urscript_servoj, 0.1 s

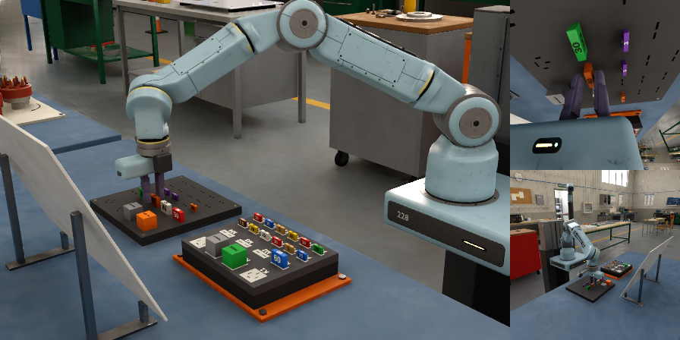R joints 35 56 17 65 -36 72 -128, 642 -301 42, 0 0 -100, -100 -1 0, 18. Torso joints 510. Base. Camera 1204 792 537, -56 -75 -35, -80 60 -2
servoj([0.6147, 0.9783, 0.2930, 1.1287, -0.6311, 1.2628, -2.2380])
rq_move(192)
set_torso([0.510])
set_base([0.000, 0.000, 0.0000])

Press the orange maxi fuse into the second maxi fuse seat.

servoj([0.6115, 0.9878, 0.2920, 1.1224, -0.6307, 1.2567, -2.2335])
